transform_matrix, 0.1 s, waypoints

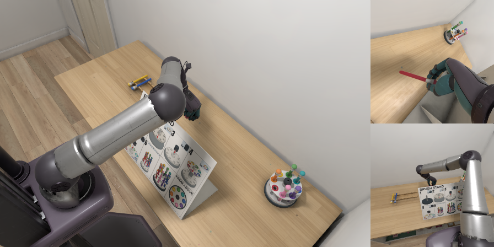R 584 72 972, -17 8 -98, 35 -93 -14, 11, tips 15 34 124, 23 58 125, 6 60 125, -10 42 56, -22 42 51. Base. Camera 114 -480 1836, 39 48 -79, 78 -63 0
matrix: 0.920 0.352 -0.173 0.584 0.370 -0.925 0.083 0.072 -0.130 -0.141 -0.981 0.972; gripper: 0.011; thumb: 0.015 0.034 0.124; index: 0.023 0.058 0.125; middle: 0.006 0.060 0.125; ring: -0.010 0.042 0.056; little: -0.022 0.042 0.051
base: 0.000 0.000 0.000

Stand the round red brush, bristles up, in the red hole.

matrix: 0.845 0.479 -0.236 0.594 0.482 -0.875 -0.050 -0.015 -0.231 -0.071 -0.970 0.989; gripper: 0.000; thumb: 0.017 0.050 0.118; index: 0.022 0.050 0.123; middle: 0.006 0.052 0.122; ring: -0.010 0.042 0.057; little: -0.021 0.041 0.052
